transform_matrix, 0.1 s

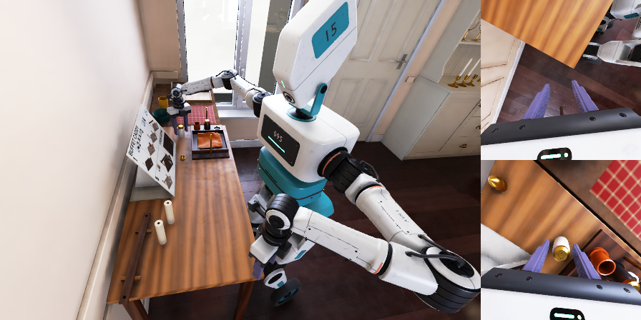R 300 -700 36, 0 0 -100, -98 -22 0, 58. L 340 280 178, 0 0 -100, -94 -33 0, 55. Base. Camera 601 499 837, -41 -65 -64, -88 47 9
right matrix: 0.217 -0.976 -0.002 0.300 -0.976 -0.217 0.003 -0.700 -0.003 0.002 -1.000 0.036; gripper: 0.058
left matrix: 0.331 -0.944 0.000 0.340 -0.944 -0.331 0.001 0.280 -0.001 0.000 -1.000 0.178; gripper: 0.055
base: 0.000 0.000 0.000

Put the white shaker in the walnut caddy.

right matrix: 0.217 -0.976 -0.002 0.300 -0.976 -0.217 0.002 -0.700 -0.003 0.001 -1.000 0.036; gripper: 0.018
left matrix: 0.331 -0.944 0.000 0.340 -0.944 -0.331 0.001 0.281 -0.001 0.000 -1.000 0.178
